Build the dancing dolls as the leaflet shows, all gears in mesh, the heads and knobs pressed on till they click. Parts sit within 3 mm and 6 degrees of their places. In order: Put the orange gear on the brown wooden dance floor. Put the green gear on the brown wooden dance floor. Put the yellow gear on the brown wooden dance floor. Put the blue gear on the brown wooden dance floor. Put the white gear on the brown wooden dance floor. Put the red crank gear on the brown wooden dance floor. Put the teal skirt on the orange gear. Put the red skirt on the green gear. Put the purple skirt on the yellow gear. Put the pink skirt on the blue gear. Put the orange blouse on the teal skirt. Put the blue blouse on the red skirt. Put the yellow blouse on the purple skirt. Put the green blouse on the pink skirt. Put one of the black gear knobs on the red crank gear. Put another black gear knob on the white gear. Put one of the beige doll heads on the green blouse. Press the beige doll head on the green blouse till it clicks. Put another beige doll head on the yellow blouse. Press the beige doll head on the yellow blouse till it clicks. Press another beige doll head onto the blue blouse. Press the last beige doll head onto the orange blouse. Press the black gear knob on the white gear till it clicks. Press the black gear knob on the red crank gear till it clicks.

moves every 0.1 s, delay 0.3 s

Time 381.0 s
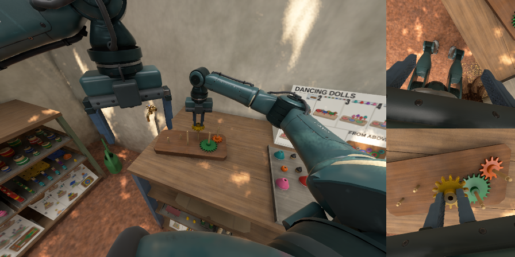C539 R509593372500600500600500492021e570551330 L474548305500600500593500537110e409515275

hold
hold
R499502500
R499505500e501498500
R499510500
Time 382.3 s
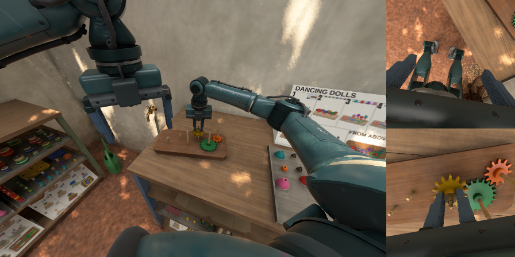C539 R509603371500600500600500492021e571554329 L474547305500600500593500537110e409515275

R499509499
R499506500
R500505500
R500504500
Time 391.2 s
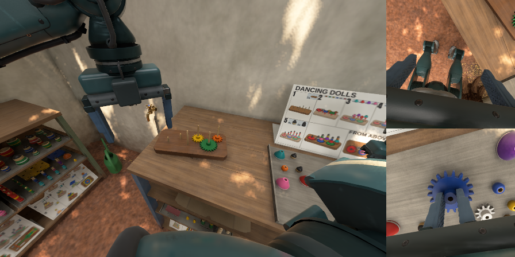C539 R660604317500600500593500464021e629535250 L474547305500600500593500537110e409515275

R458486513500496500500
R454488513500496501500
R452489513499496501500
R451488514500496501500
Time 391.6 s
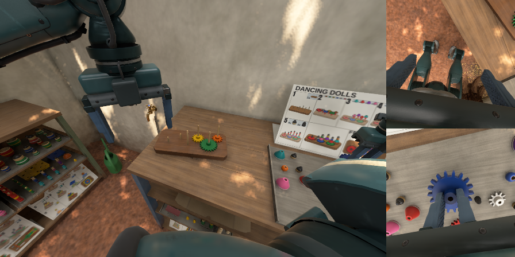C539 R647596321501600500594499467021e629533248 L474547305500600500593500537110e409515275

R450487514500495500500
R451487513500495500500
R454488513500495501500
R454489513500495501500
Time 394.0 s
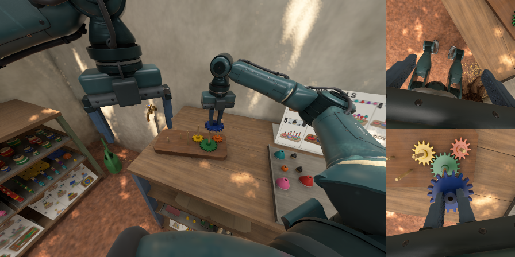C539 R522580356500600499600500507021e589545323 L474547305500600500593500537110e409515275

R467501508
R473503506500499500500
R480507504
R487511503
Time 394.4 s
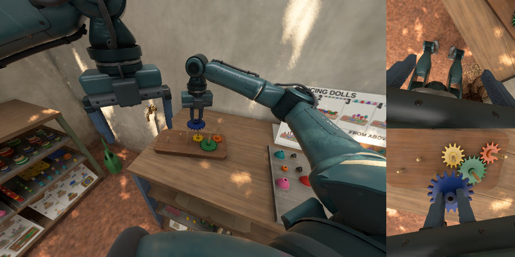C539 R503581361500600499599500511021e569545331 L474547305500600500593500537110e409515275

R494513502
R497513501e499502500
R499511500
R500508500
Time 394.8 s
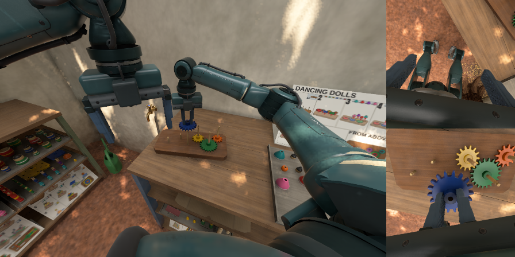C539 R497584362500600499599500512021e563545332 L474547305500600500593500537110e409515275

R501506500
R501503500
hold
hold
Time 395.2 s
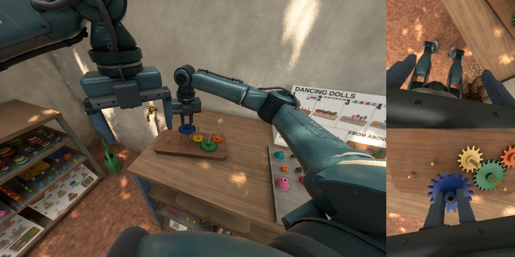C539 R496589362500600499599500512021e563548331 L474548305500600500593500537110e409515275

R500501500
R499502499
R500503499
R500503499
R500504500
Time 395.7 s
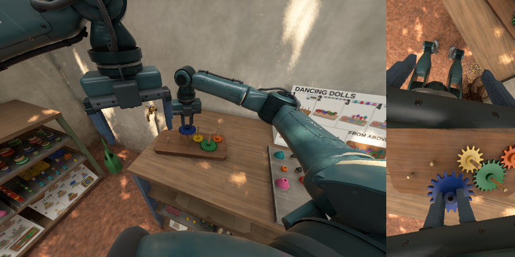C539 R497590362500600499599500512021e564548331 L474548305500600500593500537110e409515275

R499504499
R499504499
R500504499
R500504500
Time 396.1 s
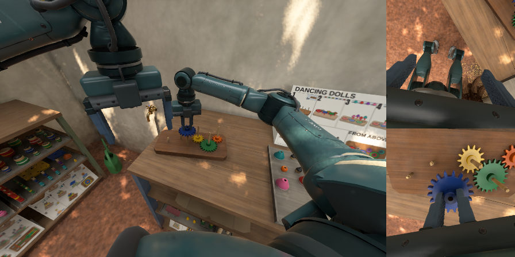C539 R496592362500600499599500512021e564549331 L474548305500600500593500537110e409515275

R500504500
R500504499
R499504499
hold
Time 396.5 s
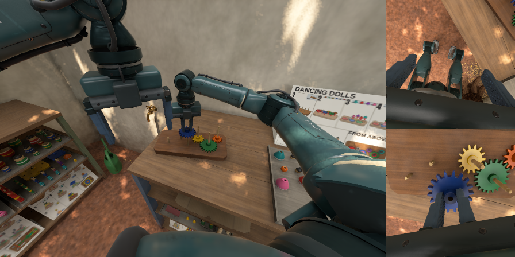C539 R496593362500600499599500512021e564550331 L474548305500600500593500537110e409515275

hold
hold
R499502499
R499501499
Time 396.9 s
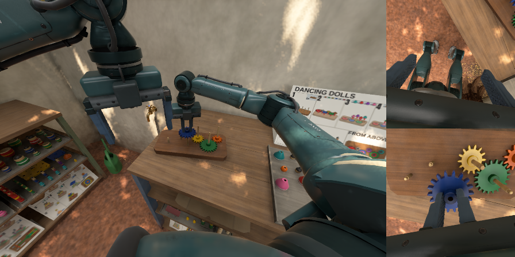C539 R496593362500600500599500511021e564550331 L474548305500600500593500537110e409515275

R499501500
hold
hold
R499501499
hold
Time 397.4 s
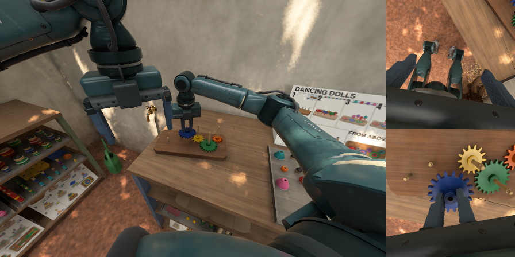C539 R496594362500600499599500512021e564550331 L474548305500600500593500537110e409515275

R499502499
hold
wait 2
R499503499
R499506500
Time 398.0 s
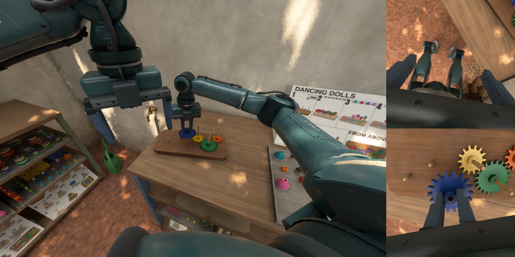C539 R496594362500600500599500512021e564550331 L474548305500600500593500537110e409515275

R499510500
R499513500
R499515500
R499516500
R498516499
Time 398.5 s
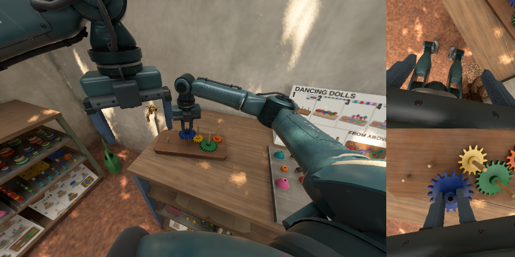C539 R496597362500600500599500512021e564552331 L474548305500600500593500537110e409515275

R498516499
R498516499
R499515500
R499513500
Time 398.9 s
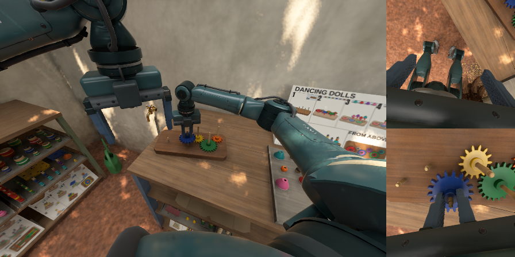C539 R496603362500600499599500512021e564554331 L474548305500600500593500537110e409515275

R499510500
R499507500
R499506500
R499505500
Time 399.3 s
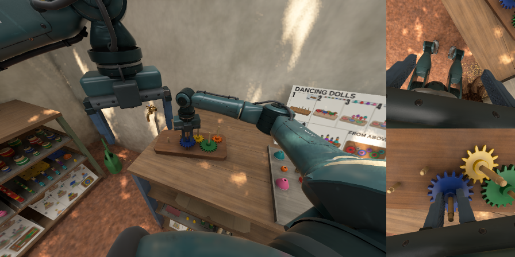C539 R496609362500600499599500512021e564557330 L474548305500600500593500537110e409515275

R499505500
R499505500
R499504500
hold
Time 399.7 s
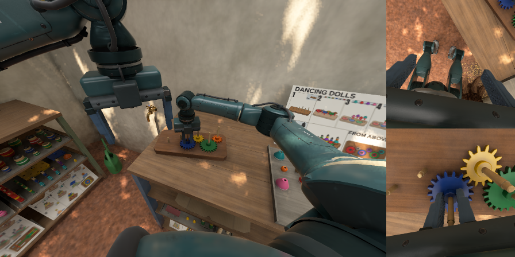C539 R496612362500600499599500512021e564558330 L474548305500600500593500537110e409515275

hold
R499501500500500500515
hold
hold
